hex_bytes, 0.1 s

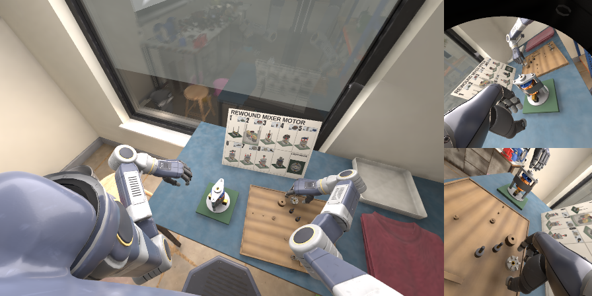R 331 728 300, 0 100 0, -94 0 34, 38, tips 15 11 124, 15 85 125, 6 43 75, -10 40 66, -22 39 59. L -160 610 318, 20 98 3, -97 21 -13, 19, tips 15 -30 125, 21 -64 125, 4 -65 126, -12 -65 122, -28 -67 109. Base. Camera 765, 0 77 63, 100 0 0

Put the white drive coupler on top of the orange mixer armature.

7F480582D819802819ABC80080D802800820801800800800800800800800800800800800800800800800CC6800800800800800800800800800800800800800800800800800800
